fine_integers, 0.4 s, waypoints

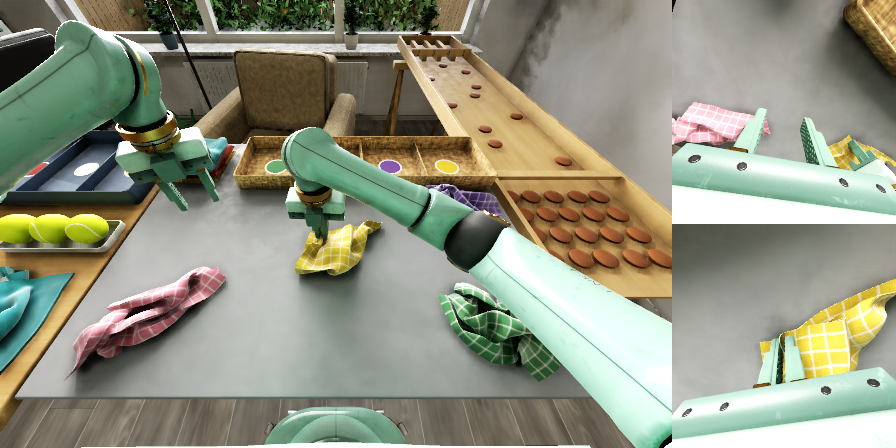R 523 33 785, -1 -5 -100, -9 -99 5, 6. L 518 262 902, 0 0 -100, 43 -90 0, 46. Base. Head 0 52. Camera 215 0 1206, 62 0 -78, 0 -100 0
52323,3319,78524,30921,-1389,-61,561,51758,26203,90226,30647,6894,-33,4586,0,0,0,-17,9007

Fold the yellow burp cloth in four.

52317,2960,78218,30912,-1411,-63,699,51809,25996,90147,30664,6829,-40,4530,0,-5,-2,-34,9005
